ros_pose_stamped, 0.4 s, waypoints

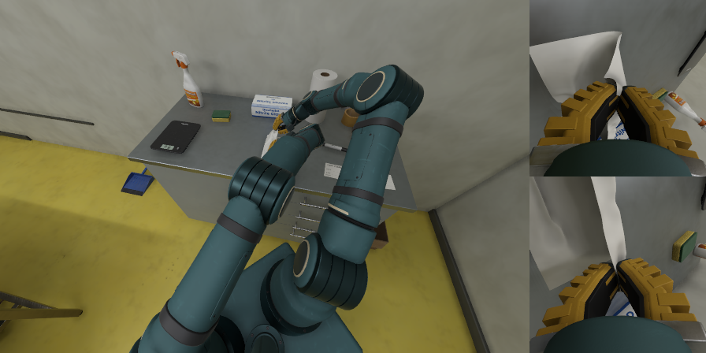R 602 -449 81, 50 43 -75, 50 57 66, 0. L 486 -347 80, 62 29 -73, 50 56 65, 0. Camera 72 -40 606, 50 -32 -80, -54 -84 0
right_pose: {position: {x: 0.6016, y: -0.4489, z: 0.0815}, orientation: {x: 0.344, y: 0.870, z: 0.313, w: 0.164}}
right_gripper: {position: 0.0001}
left_pose: {position: {x: 0.4863, y: -0.3466, z: 0.0804}, orientation: {x: 0.375, y: 0.851, z: 0.278, w: 0.242}}
left_gripper: {position: 0.0001}

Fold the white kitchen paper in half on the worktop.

right_pose: {position: {x: 0.5862, y: -0.4663, z: 0.0596}, orientation: {x: 0.336, y: 0.848, z: 0.367, w: 0.182}}
right_gripper: {position: 0.0000}
left_pose: {position: {x: 0.4711, y: -0.3629, z: 0.0583}, orientation: {x: 0.375, y: 0.828, z: 0.330, w: 0.256}}
left_gripper: {position: 0.0000}
